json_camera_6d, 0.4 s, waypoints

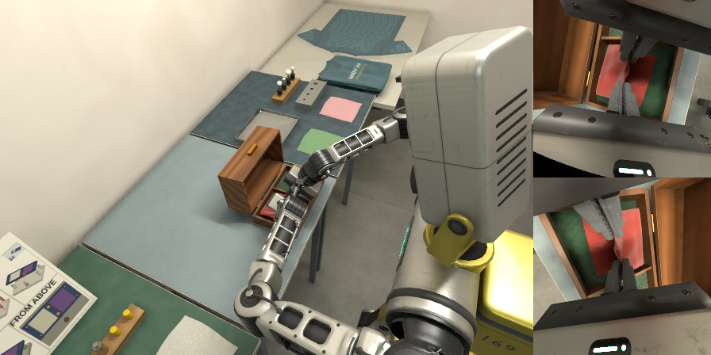R 74 69 1097, -42 55 72, -82 -58 -3, 5. L 48 109 1061, -11 11 99, 82 57 3, 3. Base. Camera 910, -6 -68 -73
{"right": {"position": [0.074, 0.069, 1.097], "rotation": [-0.398, 0.602, -0.693, -0.815, -0.578, -0.033], "gripper": 0.005}, "left": {"position": [0.048, 0.109, 1.061], "rotation": [0.564, -0.810, 0.158, 0.818, 0.575, 0.028], "gripper": 0.003}, "base": [0.000, 0.000, 0.000]}

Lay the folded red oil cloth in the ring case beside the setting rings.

{"right": {"position": [0.080, 0.080, 1.107], "rotation": [-0.398, 0.602, -0.692, -0.815, -0.578, -0.034], "gripper": 0.007}, "left": {"position": [0.054, 0.119, 1.070], "rotation": [0.565, -0.810, 0.158, 0.817, 0.576, 0.029], "gripper": 0.000}, "base": [0.000, 0.000, 0.000]}
